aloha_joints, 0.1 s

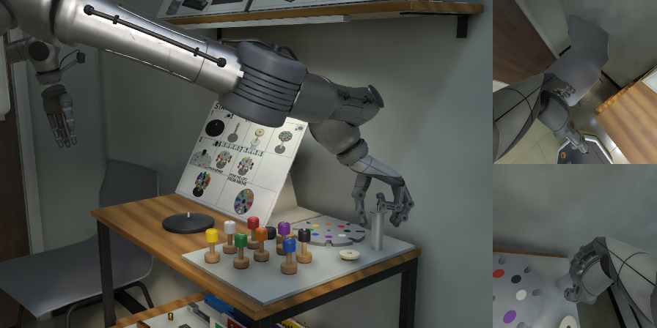R joints 51 46 -53 62 -144 62 -114, 760 -362 875, 0 0 -100, 83 -55 0, 50, tips 13 18 134, 25 84 135, 6 84 135, -10 43 72. L joints -4 67 5 130 -120 99 -65, 390 372 1003, 9 -49 -86, -20 -86 47, 104, tips 9 10 133, 25 -112 135, 6 -113 135, -11 -113 131. Torso joints 827. Base. Camera -110 -1051 1238, 59 78 -22, 79 -61 -1
[-0.072, 1.175, 0.081, 2.266, -2.091, 1.730, -1.128, 1.00, 0.009, 0.010, 0.133, 0.025, -0.112, 0.135, 0.006, -0.113, 0.135, -0.011, -0.113, 0.131, 0.898, 0.809, -0.918, 1.090, -2.519, 1.085, -1.987, 0.49, 0.013, 0.018, 0.134, 0.025, 0.084, 0.135, 0.006, 0.084, 0.135, -0.010, 0.043, 0.072, 0.827, 0.000, 0.000, 0.000]

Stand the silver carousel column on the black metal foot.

[-0.072, 1.176, 0.081, 2.266, -2.091, 1.730, -1.128, 1.00, 0.009, 0.010, 0.133, 0.025, -0.112, 0.135, 0.006, -0.113, 0.135, -0.011, -0.113, 0.131, 0.898, 0.809, -0.918, 1.091, -2.520, 1.086, -1.987, 0.34, 0.015, 0.027, 0.134, 0.025, 0.074, 0.135, 0.006, 0.075, 0.135, -0.010, 0.043, 0.072, 0.827, 0.000, 0.000, 0.000]
